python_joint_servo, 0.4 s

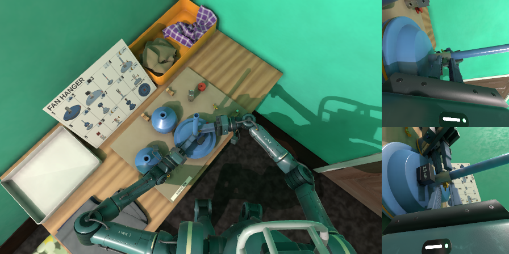R joints 59 -2 -62 50 -49 58 12, 500 202 115, -22 97 -11, 10 14 99, 21. L joints 50 83 -88 122 82 30 51, 455 238 117, 81 -59 1, -23 -30 92, 18. Torso joints 296. Base. Camera 210 221 1059, 30 2 -95, 8 -100 0
right.servo_j([1.035, -0.039, -1.075, 0.878, -0.863, 1.017, 0.201])
right.gripper.move(0.021)
left.servo_j([0.874, 1.455, -1.534, 2.136, 1.440, 0.527, 0.893])
left.gripper.move(0.018)
torso.move(0.296)
base.move(0.000, 0.000, 0.000)

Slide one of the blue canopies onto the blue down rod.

right.servo_j([1.035, -0.010, -1.070, 0.901, -0.859, 1.029, 0.208])
right.gripper.move(0.025)
left.servo_j([0.863, 1.489, -1.541, 2.152, 1.405, 0.544, 0.922])
left.gripper.move(0.022)
